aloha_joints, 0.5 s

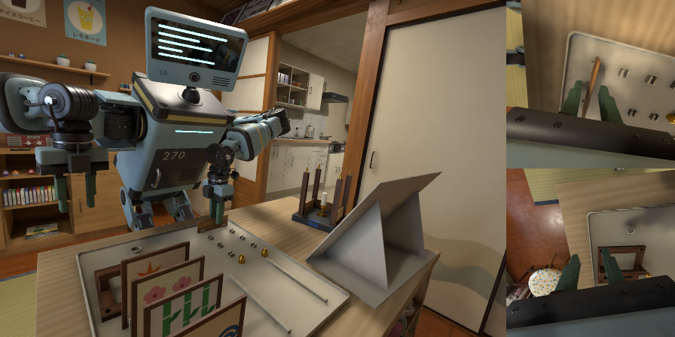R joints 108 88 -67 125 95 -98 36, 379 -424 158, 0 0 -100, -2 100 0, 36. L joints 133 -1 -112 98 98 -67 -1, 411 -66 43, 0 1 -100, 99 -11 0, 28. Torso joints 327. Base. Camera 957 -531 360, -64 74 -19, 74 67 9
[2.317, -0.017, -1.955, 1.704, 1.713, -1.172, -0.025, 0.25, 1.893, 1.534, -1.167, 2.176, 1.659, -1.711, 0.626, 0.33, 0.327, 0.000, 0.000, 0.000]

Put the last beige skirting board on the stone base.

[2.317, -0.012, -1.954, 1.708, 1.712, -1.170, -0.026, 0.00, 1.893, 1.534, -1.167, 2.176, 1.659, -1.710, 0.626, 0.33, 0.327, 0.000, 0.000, 0.000]
